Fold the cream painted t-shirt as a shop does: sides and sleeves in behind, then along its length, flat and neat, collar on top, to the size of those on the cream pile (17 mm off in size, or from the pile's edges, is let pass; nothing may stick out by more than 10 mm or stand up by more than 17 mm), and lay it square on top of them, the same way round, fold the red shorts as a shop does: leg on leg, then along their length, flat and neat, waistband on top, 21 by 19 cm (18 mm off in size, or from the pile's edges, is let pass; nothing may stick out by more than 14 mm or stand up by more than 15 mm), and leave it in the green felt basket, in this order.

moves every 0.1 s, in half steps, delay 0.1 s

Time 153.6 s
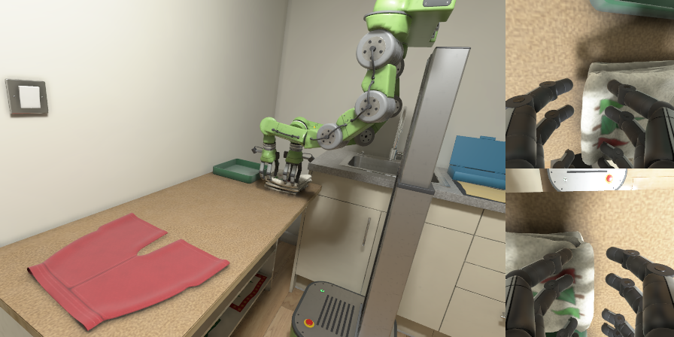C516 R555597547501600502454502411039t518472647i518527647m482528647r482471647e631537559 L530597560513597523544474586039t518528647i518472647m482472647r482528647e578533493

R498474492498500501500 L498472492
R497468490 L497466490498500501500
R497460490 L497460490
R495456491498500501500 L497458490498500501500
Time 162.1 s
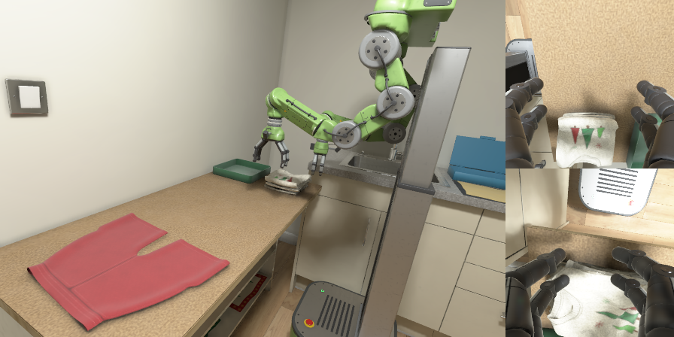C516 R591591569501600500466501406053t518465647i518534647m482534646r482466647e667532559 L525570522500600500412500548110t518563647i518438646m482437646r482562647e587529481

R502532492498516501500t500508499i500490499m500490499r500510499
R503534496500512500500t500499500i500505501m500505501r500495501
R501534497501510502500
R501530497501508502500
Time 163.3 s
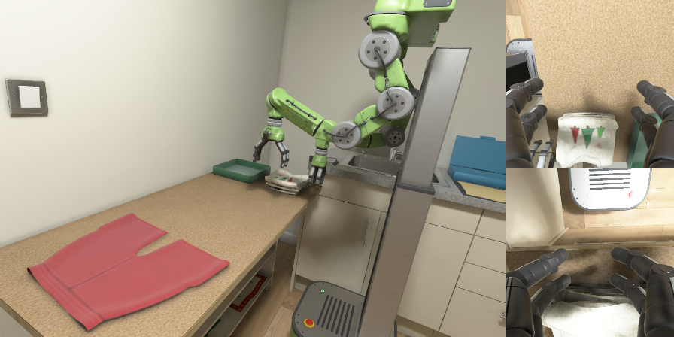C516 R591604568500600500452500412049t518468646i518533647m482533647r482467647e666535559 L525570522500600500412500548110t518563647i518438646m482437646r482562647e587529481

R489500506
R488500507
R488498507
R489498506
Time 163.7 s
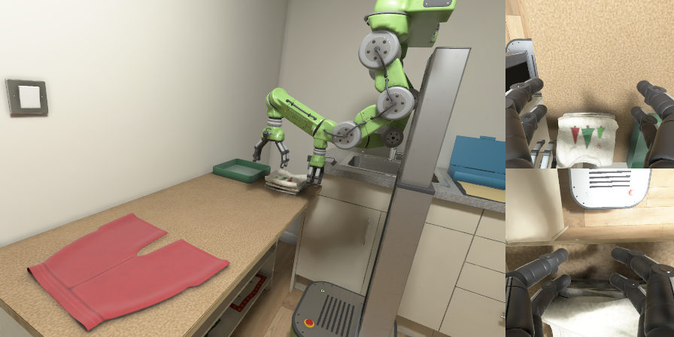C516 R588604569500600500452500412049t518468646i518533647m482533647r482467647e664536559 L525570522500600500412500548110t518563647i518438646m482437646r482562647e587529481

R489498506
R489500506
R491500505
R495500503
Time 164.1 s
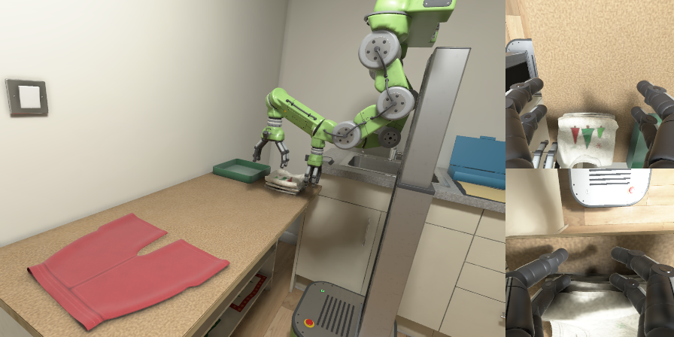C516 R586604571500600500452500412049t518468646i518533647m482533647r482467647e661536559 L525570522500600500412500548110t518563647i518438646m482437646r482562647e587529481

R496498502
hold
hold
hold
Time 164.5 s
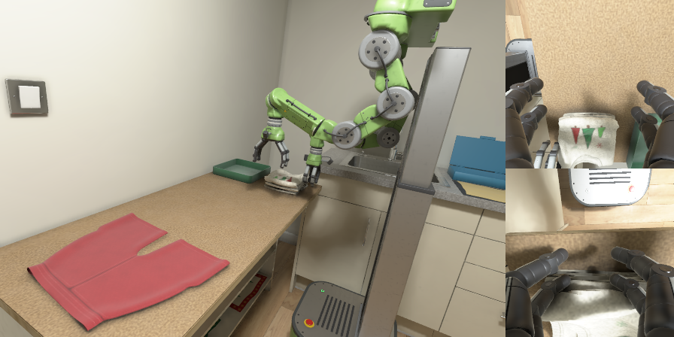C516 R585604571500600500452500412049t518468646i518533647m482533647r482467647e661537559 L525570522500600500412500548110t518563647i518438646m482437646r482562647e587529481

L501498502500502500500
L503498505500504500500t500499499i500501500m500501500r500500499
L504500511500508500500
L505500518500512500500t500497499i500502500m500502500r500499499
L505500527500516500500t500496501i500506501m500506501r500496501
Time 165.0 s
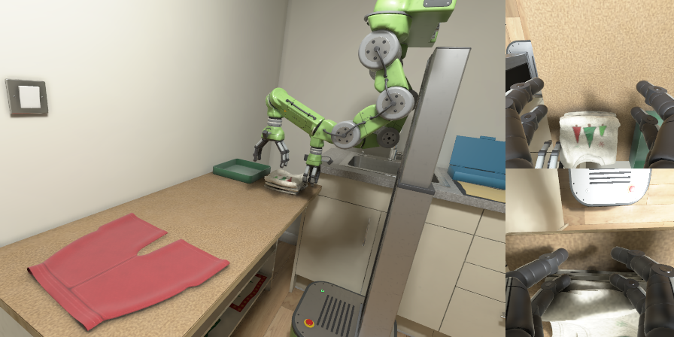C516 R585604571500600500452500412049t518468646i518533647m482533647r482467647e661537559 L525570524500600500415500552107t518562646i518438646m482438646r482562646e586529482

L506500533500520500500t500490502i500515502m500515502r500487502
L508502539500524500500t500500501i500503501m500503501r500497501
L510502543500528500500t500493501i500512501m500512501r500487501
L512502548501530502500t500503499i500496499m500496499r500502499
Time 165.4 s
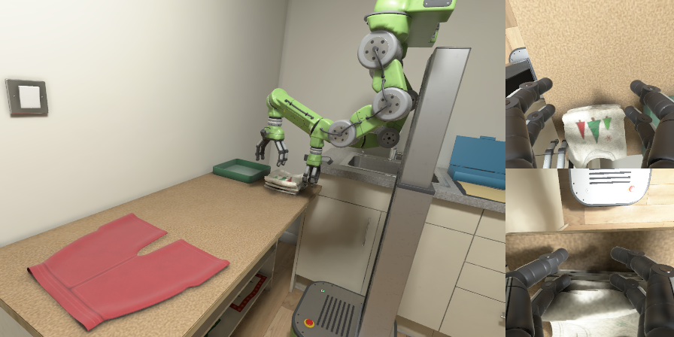C516 R585604571500600500452500412049t518468646i518533647m482533647r482467647e661537559 L526570532500600499425501566093t518557648i518447648m482447648r482554648e584528485

L513504550501532502500t500499499i500499499m500499499r500500499
L513506552500532500500t500500499i500501499m500501499r500499499
L513506552500534500500t500490500i500515499m500515499r500486499
L514506551502534499500t500497500i500501500m500501500r500499500
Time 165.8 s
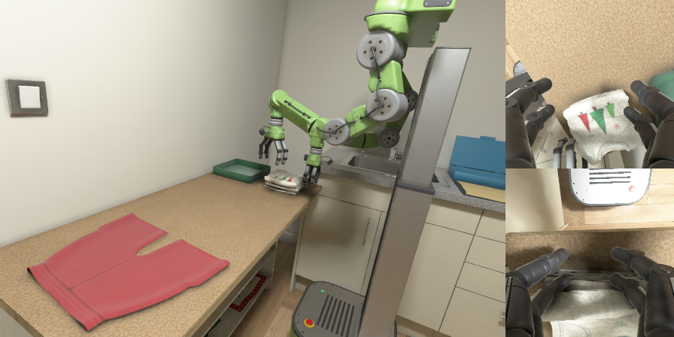C516 R585604571500600500452500412049t518468646i518533647m482533647r482467647e661537559 L529571543500600499442501582086t518553647i518451647m482451647r482549647e581528490

L515508549502532499500t500488500i500511500m500511500r500489500
L517508548503532501500t500500499i500494500m500494500r500505500
L517508548503532501500i500498499m500498499r500501499
L519508547501532502500t500502500
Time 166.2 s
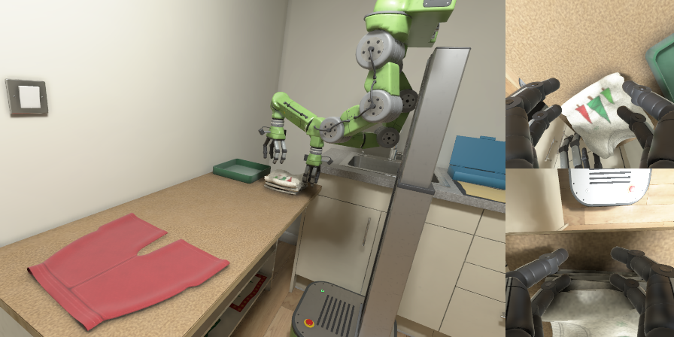C516 R585604571500600500453500412049t518468646i518533647m482533647r482467647e661537559 L532573553500600499463501593079t518548646i518454647m482453647r482547647e580527495

L519508547500532500500t500498501i500501500m500501500r500499500
L521510548502534499500t500493500i500508500m500508500r500492500
L523510551502536499500t500497500i500503500m500502500r500497500
L526514552501536502500t500496500i500506500m500506500r500494500
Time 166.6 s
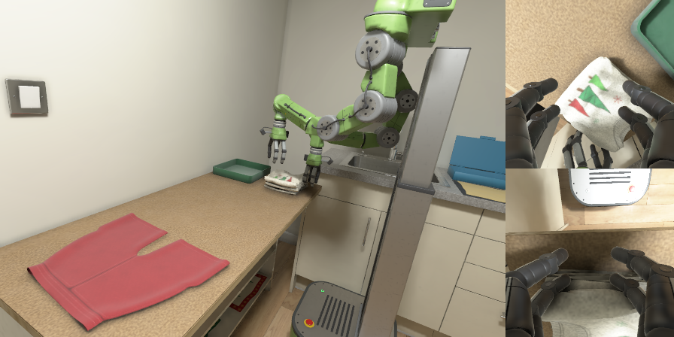C516 R585604571500600500452500412049t518468646i518533647m482533647r482467647e661537559 L536576563500600499486501599071t518544647i518457647m482457647r482543647e578526501

L527514554503538501500t500487499i500517498m500518498r500483498
L527518554502538499500t500499500i500502500m500502500r500497500
L527518554502538499500t500491498i500513498m500513498r500487498
L528520551503536501500t500503500i500494501m500494501r500506501
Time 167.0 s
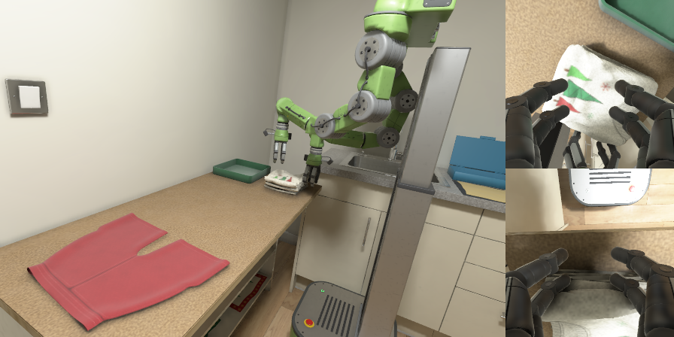C516 R585604571500600500452500412049t518468646i518533647m482533647r482467647e661537559 L541580575500600499514501599057t518538646i518465646m482465646r482534646e578525509

L526522547503534501500t500500501i500496500m500497500
L522522540502532499500t500503501m500494501r500507501
L519522535502528499500i500498500r500502500
L514524526503522501500
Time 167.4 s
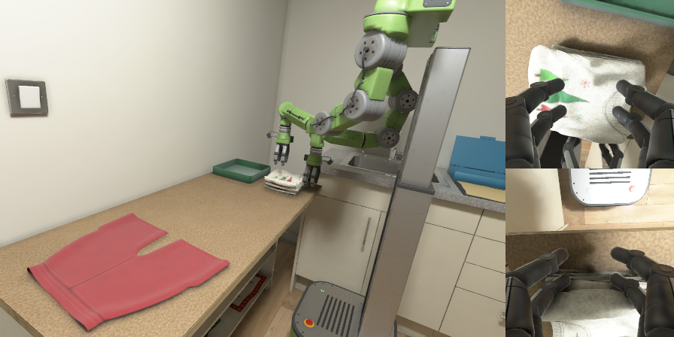C516 R585604571500600500452500412049t518468646i518533647m482533647r482467647e661537559 L546584584500600499536501593061t518538647i518462646m482462647r482538647e578524515

L512526518501516502500
L508528511501512502500
L507528508502508499500
L505528504502506499500
